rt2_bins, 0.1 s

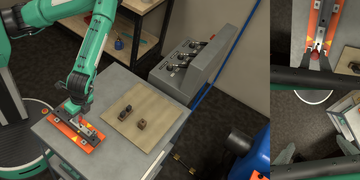R 424 -55 262, 0 0 -100, 0 100 0, 110. L 527 321 136, 4 -10 -99, -43 90 -10, 22. Camera 1058 205 990, -52 36 -77, 45 88 11

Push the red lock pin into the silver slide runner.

0 128 128 128 128 128 128 0 127 129 126 128 128 128 255
